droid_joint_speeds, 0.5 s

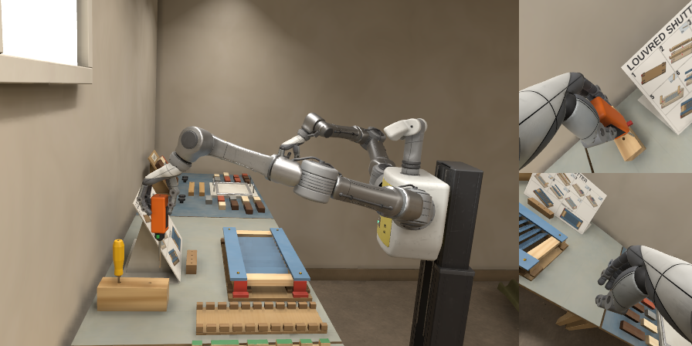R joints 93 112 -69 133 99 -65 35, 493 -399 1137, 0 0 -100, 98 21 0, 18, tips 16 34 134, 26 68 135, 7 68 135, -11 43 71. L joints 95 56 -76 55 88 -68 23, 849 387 1116, -3 -2 -100, -100 -2 3, 36, tips 14 -24 134, 24 -75 135, 7 -76 135, -11 -73 131. Torso joints 634. Base. Camera 484 1606 1475, 7 -98 -18, -99 -8 6

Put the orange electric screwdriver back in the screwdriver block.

[0.00, 0.00, 0.00, 0.00, 0.00, 0.00, 0.00, 0.82, 0.000, 0.000, 0.000, 0.000, 0.000, 0.000, 0.000, 0.000, 0.000, 0.000, 0.000, 0.000, -0.05, -0.07, -0.02, -0.27, -0.05, 0.04, 0.00, 0.80, -0.002, 0.000, 0.002, 0.000, 0.000, 0.000, 0.000, 0.000, 0.000, 0.000, 0.000, 0.000, 0.000, 0.000, 0.000, 0.000]
